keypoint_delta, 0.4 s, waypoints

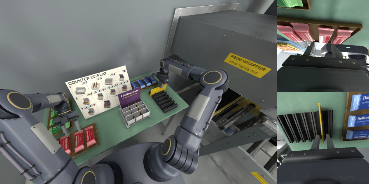R 192 567 569, 0 100 0, -46 0 89, 22. L -407 600 193, 31 71 -63, 90 0 45, 57. Base. Camera 1533, 0 75 66, 100 0 0

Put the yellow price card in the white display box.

R501513500498500500498500500 L500499499500502502500502502 B500500500
